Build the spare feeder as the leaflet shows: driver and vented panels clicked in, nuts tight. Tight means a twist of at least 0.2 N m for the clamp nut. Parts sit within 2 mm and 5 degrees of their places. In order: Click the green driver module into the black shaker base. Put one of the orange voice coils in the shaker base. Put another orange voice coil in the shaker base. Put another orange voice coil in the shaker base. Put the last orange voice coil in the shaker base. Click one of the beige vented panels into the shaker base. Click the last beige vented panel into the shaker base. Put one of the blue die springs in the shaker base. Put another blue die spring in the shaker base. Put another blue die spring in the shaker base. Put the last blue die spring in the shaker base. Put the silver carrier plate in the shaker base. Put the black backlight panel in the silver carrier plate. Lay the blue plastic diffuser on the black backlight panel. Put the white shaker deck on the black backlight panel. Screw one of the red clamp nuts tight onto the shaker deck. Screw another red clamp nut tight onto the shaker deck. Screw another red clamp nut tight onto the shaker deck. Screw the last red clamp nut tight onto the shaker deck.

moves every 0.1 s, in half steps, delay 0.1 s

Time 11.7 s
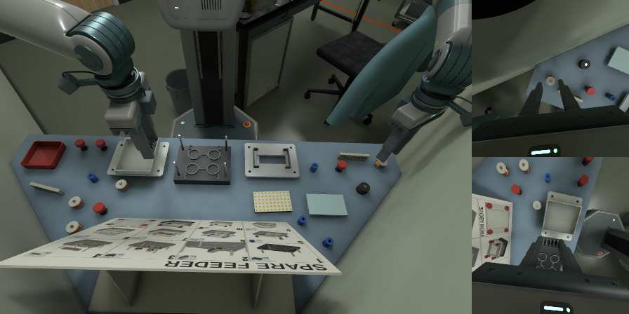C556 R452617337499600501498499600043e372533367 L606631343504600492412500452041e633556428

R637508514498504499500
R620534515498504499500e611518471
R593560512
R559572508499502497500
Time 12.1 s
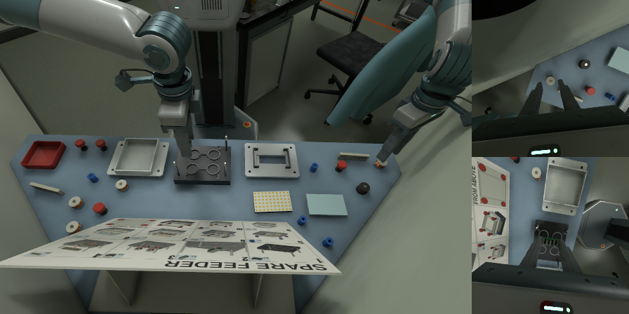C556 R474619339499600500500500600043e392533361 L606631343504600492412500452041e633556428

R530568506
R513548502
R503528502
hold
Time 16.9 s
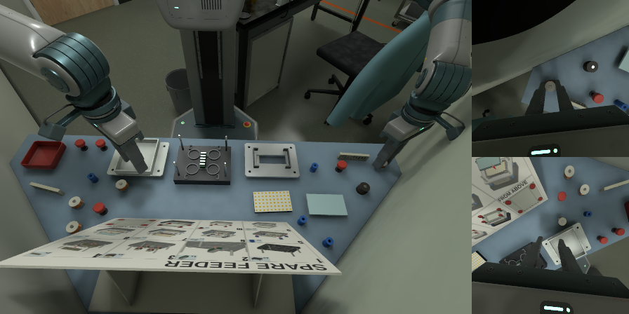C556 R439621326500600500419501558042e367540368 L607641342504600492412500452026e633558426

R427552480500462500500e467530514 L474446502
R457544488e484524506 L450432503500494500500
R479532496 L418430503500488500500
R490518501499498502500 L394436504500482500500
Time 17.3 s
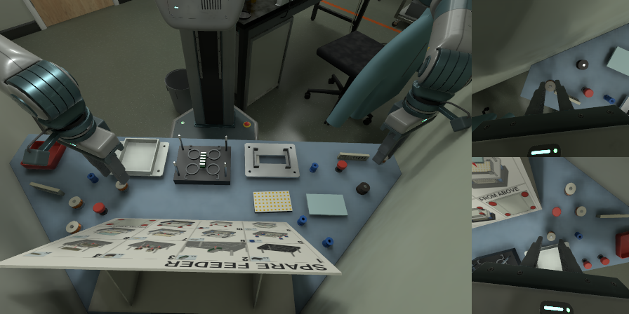C556 R428629323500600500408500540042e360545371 L602632342504600492413500450026e633556426

R494508501e504504498 L374450505502474501500e471482435
Re504502498 L364460506502468501500
L361468506502464501500
L360472508500462500500
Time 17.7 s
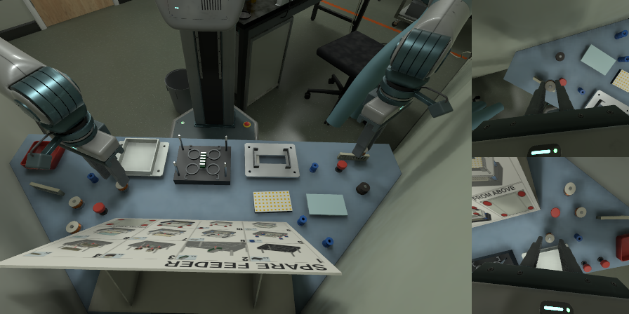C556 R427631322500600500408500540042e359546372 L582625342505600493422500438026e629554418

L359472507500462500500
L359474507500460500500
L359474507500460500500
L359474507500460500500
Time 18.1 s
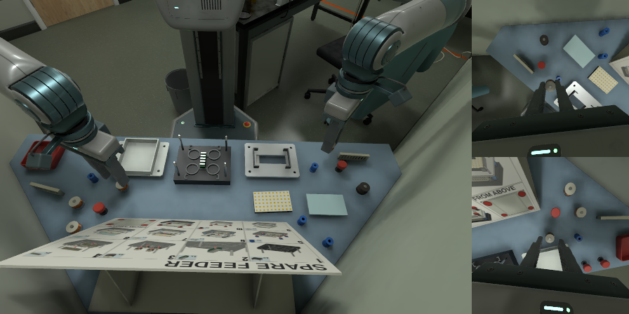C556 R427631322499600500408500540042e360546371 L560621343507600494437500422026e621552404

L357474508499460502500e417484404
L357474508499460502500e409482406
L357474508499460502500e402480408
L360476508502460501500e396484411
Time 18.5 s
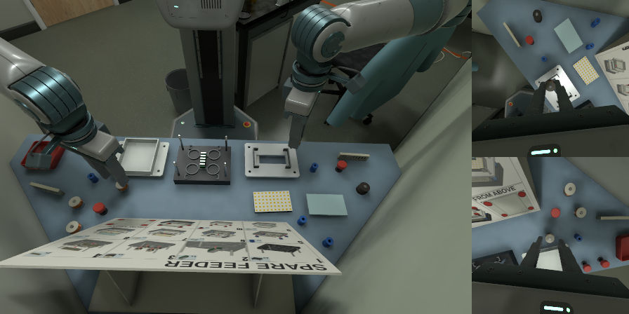C556 R427631322499600500408500540042e360546371 L537617344508600496457500410026e608549388

L359474507502460501500e386482415
L359474507500462500500e386482422
L357482508499462502500e382486428
L360490508499464502500
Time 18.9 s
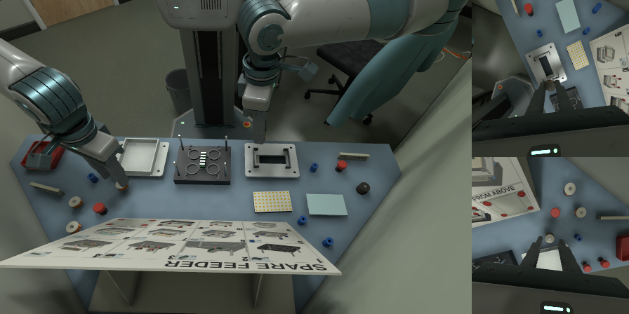C556 R427631322500600500408500540042e360546371 L514613344509600498477500403026e591546374

L366516507499468502500
L377542507500474500500
L407570506500482500500
L442584504
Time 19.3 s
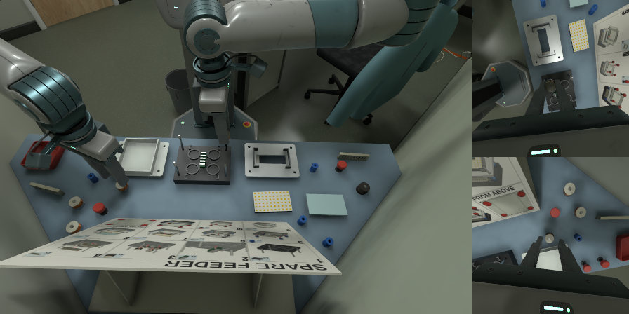C556 R427631322500600500408500540042e360546371 L492617345509600500495501400026e571546364

L472578503499494502500
L489562502
L498538503
L501520503
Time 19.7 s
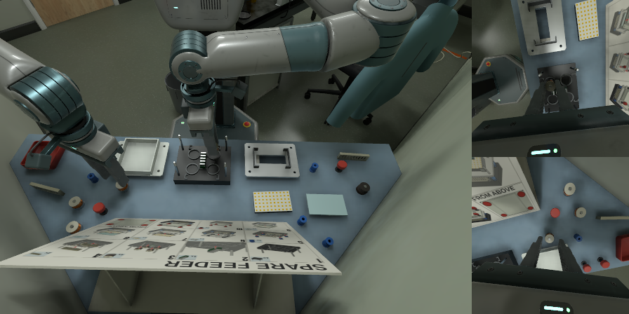C556 R427631322500600500408500540042e359546371 L487629345509600500499501400026e564554361

hold
hold
hold
L502498501
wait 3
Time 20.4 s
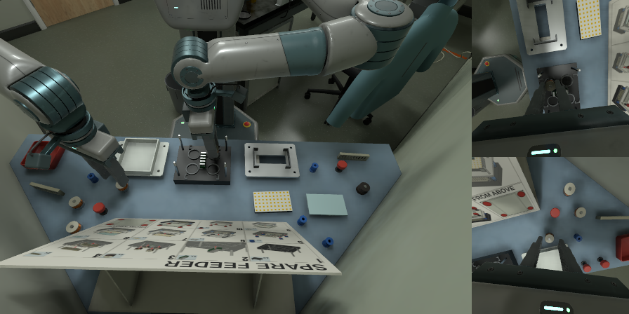C556 R427631322500600500408500540042e359546372 L487631345509600500499500400026e564556361

hold
R503498502 L503498502
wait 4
L501500503
L499504504
